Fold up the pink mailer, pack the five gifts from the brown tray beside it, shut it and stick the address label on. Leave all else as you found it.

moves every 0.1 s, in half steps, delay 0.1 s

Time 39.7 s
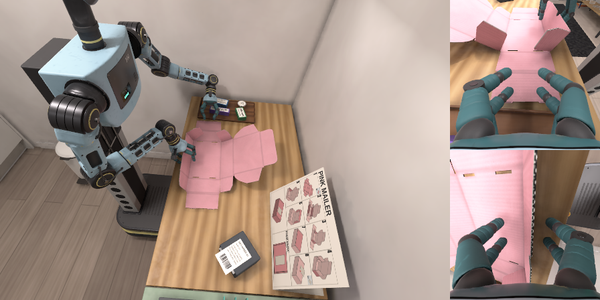C553 R464728407535594499406535502064t519460631i519540631m481540631r481460631e394678351 L490725479498549413400500502040t519528631i519472631m481472631r481528632e423667510

hold
R497498498
hold
hold
R497500498
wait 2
R497500498499500497500t500512500i500488500m500488500r500512500
R496500499501500496500
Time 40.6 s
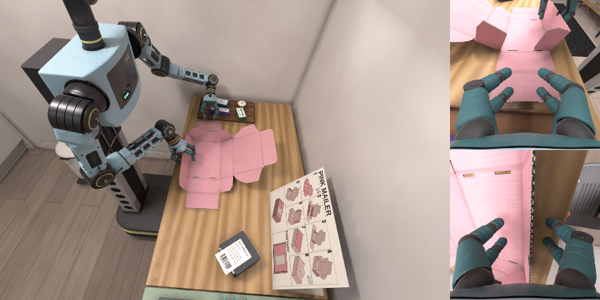C553 R464728407535594499406535502064t519460631i519540631m481540631r481460631e393678351 L490725479498549413400500502040t519528631i519472631m481472631r481528632e423667510

R496500499501500496500t500512500i500488500m500488500r500512500
Rt500512500i500488500m500488500r500512500
Rt500512500i500488500m500488500r500511500
Rt500512500i500488500m500488500r500511500
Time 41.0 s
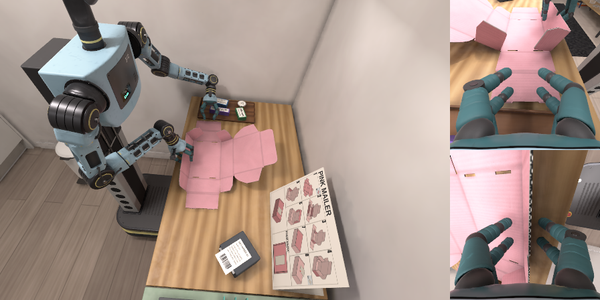C553 R464728407537593499407537502033t519476631i519525631m481525631r481475631e393678350 L490725479498549413400500502040t519528631i519472631m481472631r481528632e423667510

Rt500503499i500496499m500496499r500503499
Rt500509497i500485495m500486495r500514496
Rt500503500i500496500m500496500r500504500
Rt500502501
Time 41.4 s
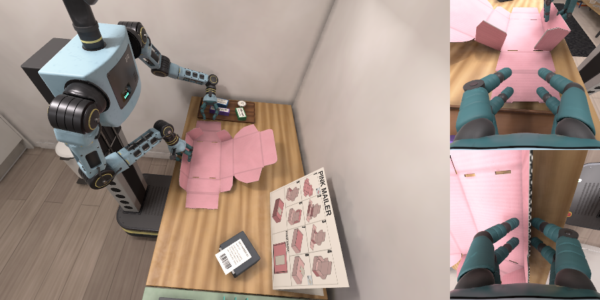C553 R464728407537593499407537502010t519487630i519513629m481513629r481486629e393678350 L490725479498549413400500502040t519528631i519472631m481472631r481528632e424667510

Rt500501500i500498500m500498500r500502500
Rt500501501i500500501m500500501r500500501
Rt500504501i500496501m500497501r500503501
R498498499t500503501i500497501
Rt500505500i500496501m500496501r500504501
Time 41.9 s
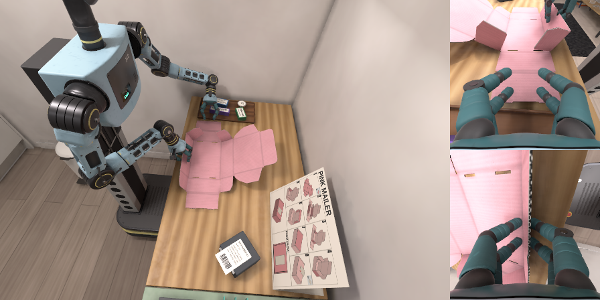C553 R464728407537593499407537502005t519489631i519511631m481511631r481488631e393678350 L490725479498549413400500502040t519528631i519472631m481472631r481528632e423667510

R499500497t500506500i500495500m500495500r500505500
Ri500497500m500495500r500505500
Rt500503498i500495498m500495498r500504498
Rt500511493i500482490m500483491r500515492
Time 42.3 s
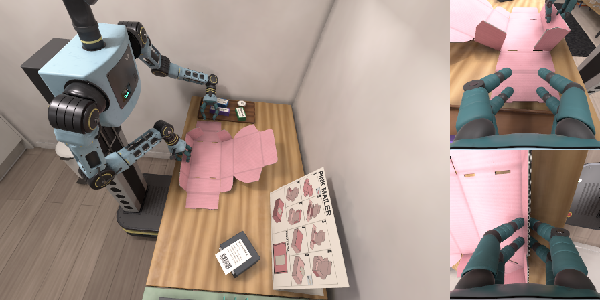C553 R464728407537593499407537502000t519493632i519509632m481509632r481492631e393678350 L490725479498549413400500502040t519528631i519472631m481472631r481528632e424667510

Rt500519489i500471482m500472482r500525484
Rt500522487i500468478m500469478r500529480
R496498492m500470479
R494496477500504500500
R492496458500506500500r500528482 L500502500
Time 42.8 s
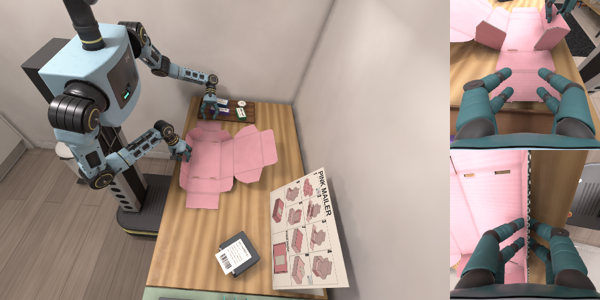C553 R464728407537593499407537502000t519494630i519507631m481507631r481494630e393678350 L490725479498549413400500502040t519528631i519472631m481472631r481528632e423667510

R493496447500508500500t500520488 L508510503497502501500
R493498449501508498500 L514518507494506501500
R496500466 L519522508493508500500
R497504483 L516520508493508500500
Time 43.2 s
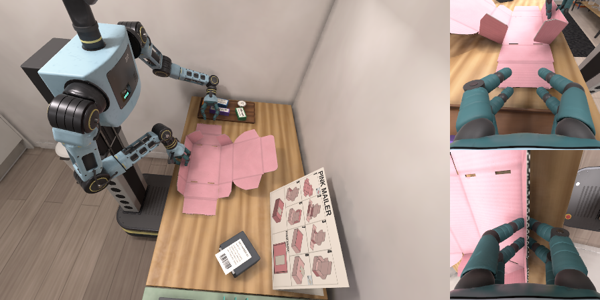C553 R463728399537593498407537505000t519494630i519507631m481507631r481494630e390677345 L491727480497548412400500503040t519528631i519472631m481472631r481528632e427666509

L509512504
hold
hold
hold
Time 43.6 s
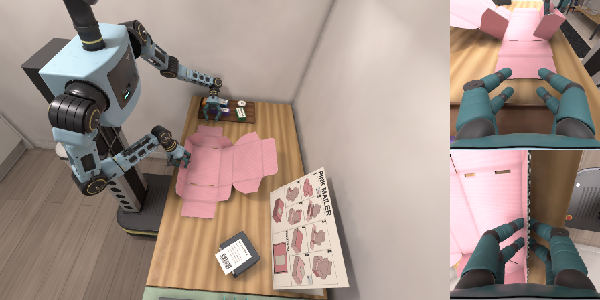C553 R463728398537593498407537506000t519494630i519507631m481507631r481494630e389677343 L494729481494545411400500507040t519528631i519472631m481472631r481528632e436665506

hold
R498486492510500500500
R497470486522500500500
R497458479530500499500e473484458
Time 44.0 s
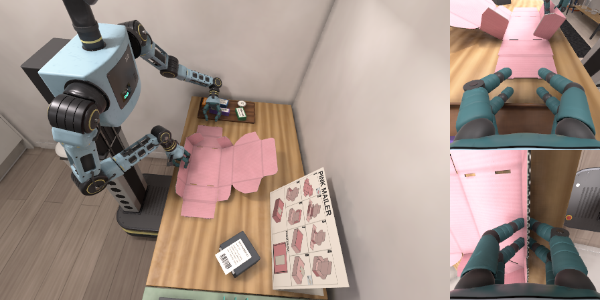C553 R463728397537593498407537507000t519494630i519507631m481507631r481494630e389677343 L493729481494545411400500507040t519528631i519472631m481472631r481528632e436665507

R497454479534500499500
R497454479536502498500
R499458480533500498500 L498498496
R500470486526500498500 L497498479
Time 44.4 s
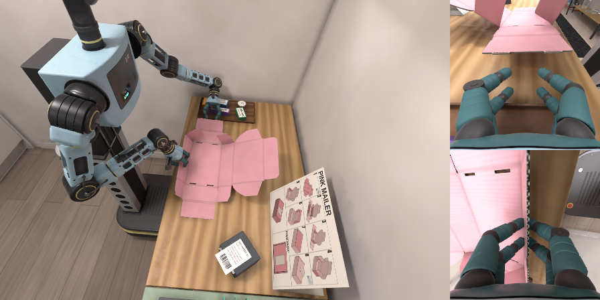C553 R463721395537592515407536513000t519494630i519506631m481507631r481494630e385674336 L493729481494545411400500507040t519528631i519472631m481472631r481528632e436665507

R500484493 L497498459
L496498442
R497500501500500500500 L496498439
R498516506490500500500 L494498455
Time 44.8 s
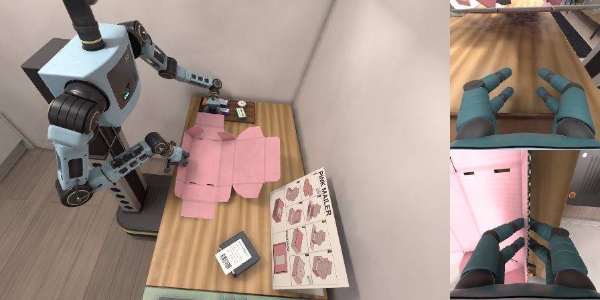C553 R463717393538589524408535517000t519494630i519506631m481507631r481494630e384672331 L493729475494545411400500507040t519528631i519472631m481472631r481528632e432667505

R499532512480500501500
R500542517473500501500
R500546517469500503500 L499498494
R499548519467500502500e522518556 L497488476506500499500
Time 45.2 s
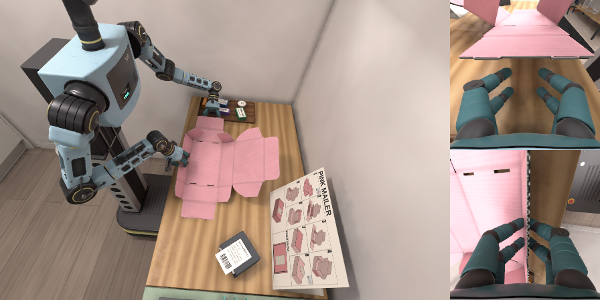C553 R463721395537591515407536513000t519494630i519506631m481507631r481494630e386674335 L493729470494545411400500507040t519528631i519472631m481472631r481528632e431668504

R499546516469500503500 L495476451510500500500
R497532512477500501500 L492466429510500500500
L490464418506500499500
L490474411
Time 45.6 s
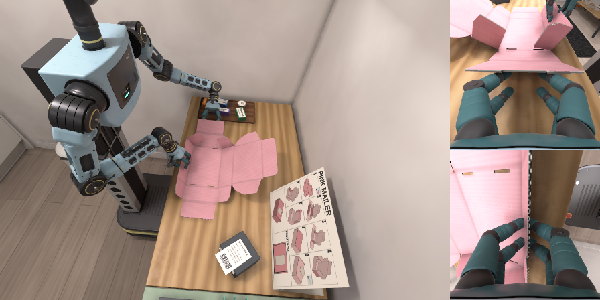C553 R463729397536593499407536507000t519494630i519507631m481507631r481494630e389676343 L493727465494549413400499507040t519528631i519472631m481472631r481528632e426669505

L491486409t500501500
L493498411
L492506415
L492510422
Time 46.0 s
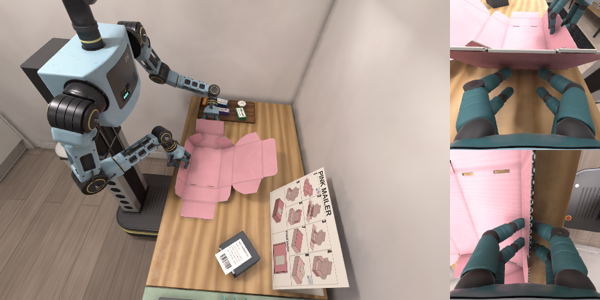C553 R463729397536593497407536507000t519494630i519507631m481507631r481494630e390677344 L492724450494550414400500507040t518528631i519472631m481472631r481528632e423672501

L492510429
L493512435
L494512441t500500501
L496514446
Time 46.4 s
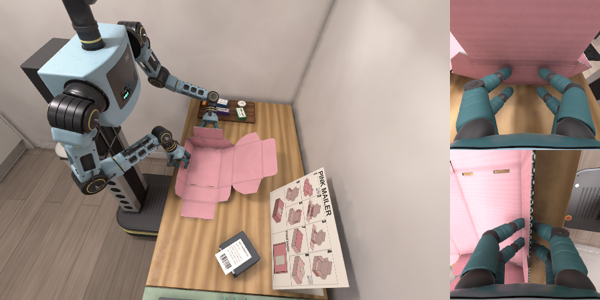C553 R463729397536593497407536507000t519494630i519507631m481507631r481494630e390677344 L491725438494550413400500507041t518528631i519472631m481472631r481528632e423674496

L495516453
Rt500519489m500469478 L498514464
L497506483
L498482521t500503501e494494523
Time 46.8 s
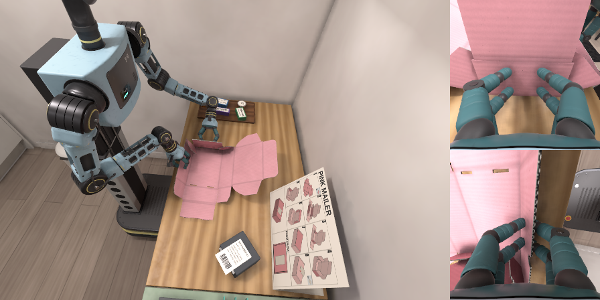C553 R463730397536593497407536507000t519495630i519508631m481507631r481494630e389677344 L490727431493549413400499507038t519525631i519472631m481472631r481528632e423675492

L501462559t500504501e488488545
L505460595t500505501
Rt500518490i500467477 L507474618
L507492628t500502500
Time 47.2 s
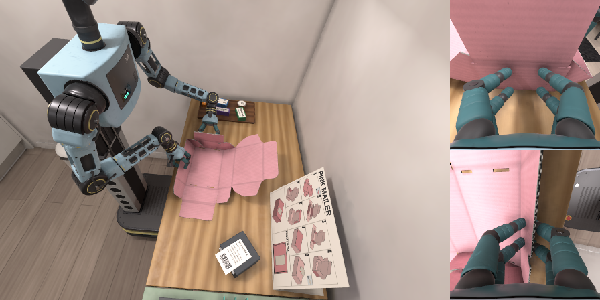C553 R463729397536593497407536507000t519495629i519508631m481507631r481494630e390677344 L491723438494550414400500507041t519528632i519472631m481472631r481528632e422673498

L509504632t500500499
L509510632t500499499
L509512625
L507508589t500499500
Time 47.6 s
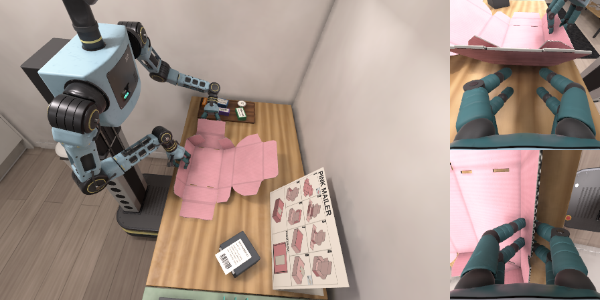C553 R463729397536593497407536507000t519495630i519508631m481507631r481494630e390677344 L492723459494550413400500507042t519529631i519472631m481472631r481528632e424670505

L502502550
hold
Rt500517491
hold
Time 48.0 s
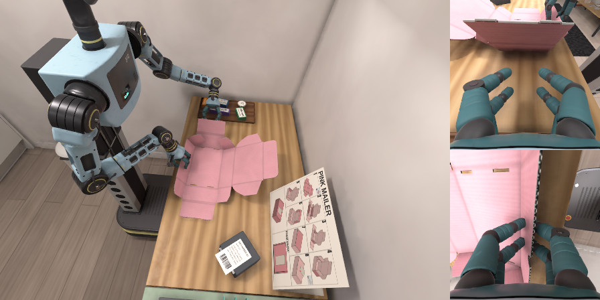C553 R463729397536593497407536507000t519495630i519508631m481507631r481494630e390677344 L493724471494550413400500507041t519528631i519472631m481472631r481528632e426667508

hold
L497466508511502498500
L496432519523504499500
L492402526531506497500
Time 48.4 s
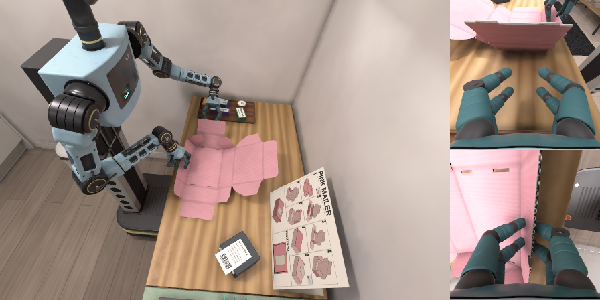C553 R463729397536593497407536507000t519495630i519508631m481507631r481494630e390677344 L493722471494552415400500507041t519528631i519472631m481472631r481528632e426667508

L489396527534506496500
L480400518537506496500
R501500503 L470408511538504497500
R504498522500498500500 L459416503538502497500
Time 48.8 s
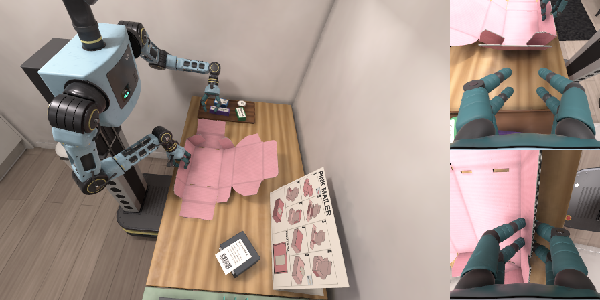C553 R463729397536593497407536507000t519495630i519508631m481507631r481494630e390677344 L491706476493569428401500510041t519528631i519472631m481472631r481528632e420662518

R509494547500494500500 L453426495537500496500
R513492567500492500500 L452450457531498494500
R514490572500492500500 L449476415524496492500
R510492553i500466476 L451496380521494490500
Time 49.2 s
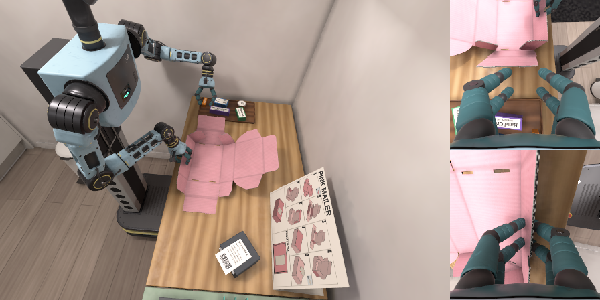C553 R465729405536593498407536504000t519495630i519507631m481507631r481494630e392678349 L484695473495582443400501509041t519528631i519472631m481472631r481528632e414655525

L449504366520492489500
L449506361518490491500
L450504367517490490500
L466502404
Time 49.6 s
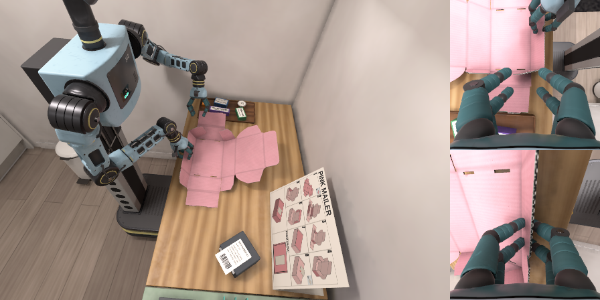C553 R466728410536593498407536503000t519495630i519507631m481507631r481494630e395679354 L476697452502589454400505505041t519528631i519472631m481472631r481528632e413658522

L480500448
hold
hold
hold
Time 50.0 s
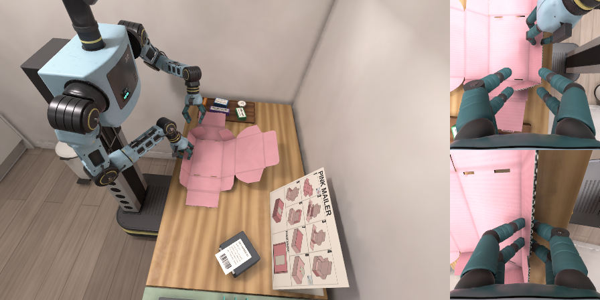C553 R466728410536593499407536503000t519495630i519507631m481507631r481494630e395679354 L473697443505590457400507503041t519528631i519472631m481472631r481528632e415662518

hold
hold
Rt499517492i500466475e529502476
Re563500451
Re594494433
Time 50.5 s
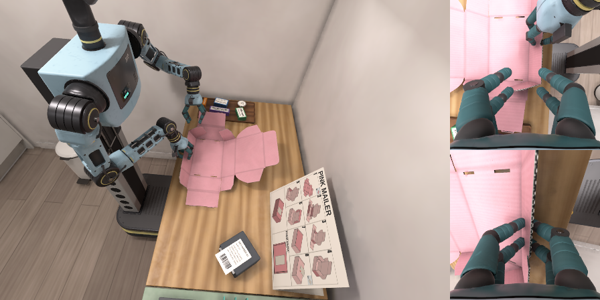C553 R466728411536593499407536503000t518495630i519507631m481507631r481494630e399679351 L473697443505590457400507503041t519528631i519472631m481472631r481528632e415662518

Re608486431
Re613478437
Re614468447
Re612460456 L498498499
